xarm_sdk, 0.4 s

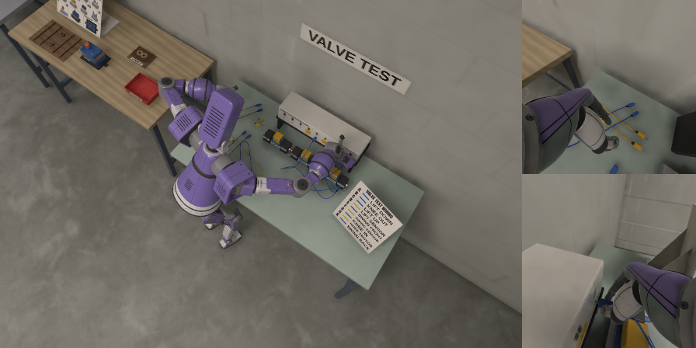R 674 -372 185, 36 22 -90, 24 -96 -14, 1, tips 16 36 123, 17 59 124, 7 45 63, -10 44 55. L 419 298 183, 30 -54 -79, -38 -82 42, 13, tips 15 -27 124, 15 -67 125, 6 -43 74, -10 -40 66. Base. Camera -363 -818 2198, 27 31 -91, 78 -62 2
right.set_servo_cartesian([673.8, -372.2, 184.9, -171.3, -23.9, 10.8])
right.set_gripper_position(10)
right.move_thumb(15.7, 35.9, 123.0)
right.move_index(16.5, 59.1, 124.4)
right.move_middle(6.6, 45.1, 63.0)
right.move_ring(-9.8, 43.7, 55.4)
left.set_servo_cartesian([419.2, 298.0, 182.7, 151.7, -26.9, -11.4])
left.set_gripper_position(119)
left.move_thumb(15.2, -26.7, 124.1)
left.move_index(14.8, -67.0, 125.3)
left.move_middle(6.5, -43.2, 74.0)
left.move_ring(-9.8, -40.1, 66.1)
base.move(0.0, 0.0, 0.0)

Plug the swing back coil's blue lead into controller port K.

right.set_servo_cartesian([676.1, -371.2, 184.9, -171.4, -24.0, 10.5])
right.set_gripper_position(0)
right.move_thumb(19.1, 54.9, 115.6)
right.move_index(19.9, 39.0, 115.7)
left.set_servo_cartesian([419.8, 298.2, 182.5, 151.7, -26.9, -11.3])
left.move_thumb(15.3, -27.0, 124.2)
left.move_index(15.1, -67.3, 125.2)
left.move_middle(6.4, -43.8, 73.8)
left.move_ring(-9.8, -40.1, 66.2)
